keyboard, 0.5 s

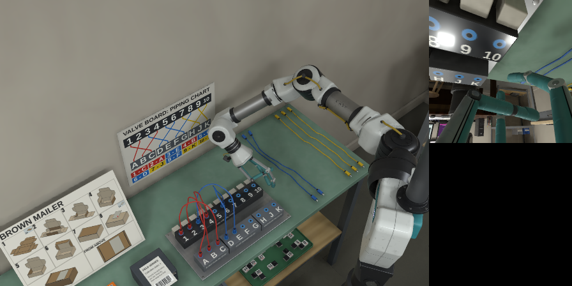R 177 1483 1124, 62 72 -30, 72 -37 59, 49, tips 0 54 154, 17 10 200, -17 10 199. Base. Camera 1565, -1 74 67, 100 2 0

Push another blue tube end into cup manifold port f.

> d46 f16 w1 i7 e16 l11 x1
